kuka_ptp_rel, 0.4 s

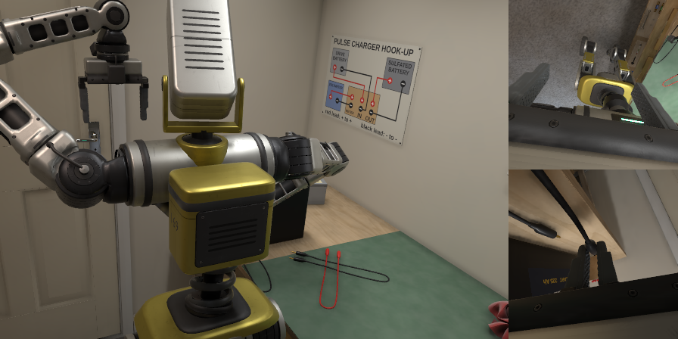R joints 66 57 -117 117 -4 -63 -61, 431 -258 57, 73 -8 -68, 21 97 11, 11. L joints 141 41 -84 116 144 -105 85, 231 131 517, 0 0 -100, 0 -100 0, 110. Torso joints 475. Base. Camera -703 283 754, 82 -45 -35, -45 -89 7

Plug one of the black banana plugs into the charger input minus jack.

R: PTP_REL {A1 -0.61, A2 -2.59, A3 4.01, A4 -0.59, A5 4.54, A6 -4.81, A7 11.53}
R: GRIP(0.4)
L: PTP_REL {A1 0.17, A2 -0.16, A3 0.09, A4 -0.40, A5 0.16, A6 -0.27, A7 -0.04}
SET_torso({t1 -2.1})
